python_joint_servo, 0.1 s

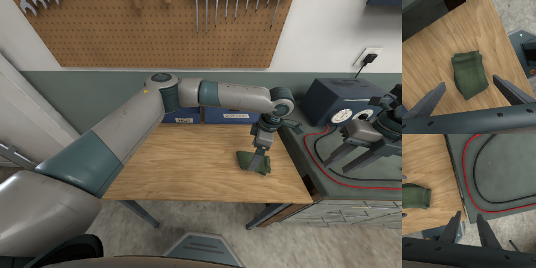R joints 90 79 -75 132 -80 101 -109, 407 -410 142, 0 0 -100, -29 -96 0, 42. L joints 90 -6 -90 91 90 -89 -9, 487 -178 58, 0 0 -100, -96 27 0, 128. Torso joints 608. Base. Head 6 46. Camera 134 6 533, 68 8 -73, 11 -99 0
right.servo_j([1.575, 1.380, -1.309, 2.301, -1.395, 1.765, -1.905])
right.gripper.move(0.042)
left.servo_j([1.566, -0.103, -1.578, 1.592, 1.564, -1.560, -0.150])
left.gripper.move(0.128)
torso.move(0.608)
base.move(0.000, 0.000, 0.000)
head.move(0.112, 0.808)

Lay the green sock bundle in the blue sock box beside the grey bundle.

left.servo_j([1.533, -0.117, -1.604, 1.585, 1.531, -1.540, -0.063])
